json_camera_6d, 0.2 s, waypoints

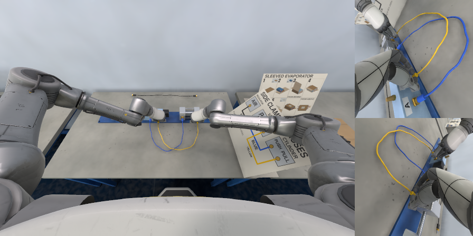R 138 27 808, 19 26 95, -98 8 18, 0, tips 18 40 122, 19 63 123, 7 48 68, -11 46 60. L -131 21 810, -19 29 94, -98 -8 -18, 0, tips 18 -41 122, 19 -63 123, 7 -48 68, -11 -46 60. Base. Head 0 53. Camera 712, 0 -60 -80
{"right": {"position": [0.138, 0.027, 0.808], "rotation": [0.029, 0.961, -0.274, -0.981, 0.079, 0.175], "gripper": 0.000, "thumb": [0.018, 0.040, 0.122], "index": [0.019, 0.063, 0.123], "middle": [0.007, 0.048, 0.068], "ring": [-0.011, 0.046, 0.060]}, "left": {"position": [-0.131, 0.021, 0.810], "rotation": [-0.023, 0.954, -0.298, -0.981, -0.078, -0.176], "gripper": 0.000, "thumb": [0.018, -0.041, 0.122], "index": [0.019, -0.063, 0.123], "middle": [0.007, -0.048, 0.068], "ring": [-0.011, -0.046, 0.060]}, "base": [0.000, 0.000, 0.000], "head": [0.000, 0.929]}

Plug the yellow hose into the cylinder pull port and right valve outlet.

{"right": {"position": [0.139, 0.022, 0.811], "rotation": [0.027, 0.962, -0.271, -0.981, 0.077, 0.176], "gripper": 0.000, "thumb": [0.022, 0.070, 0.105], "index": [0.025, 0.038, 0.107], "middle": [0.007, 0.048, 0.068], "ring": [-0.011, 0.047, 0.059]}, "left": {"position": [-0.131, 0.019, 0.811], "rotation": [-0.023, 0.955, -0.296, -0.981, -0.078, -0.176], "gripper": 0.000, "thumb": [0.024, -0.071, 0.104], "index": [0.025, -0.038, 0.107], "middle": [0.007, -0.049, 0.067], "ring": [-0.011, -0.047, 0.060]}, "base": [0.000, 0.000, 0.000], "head": [0.000, 0.929]}
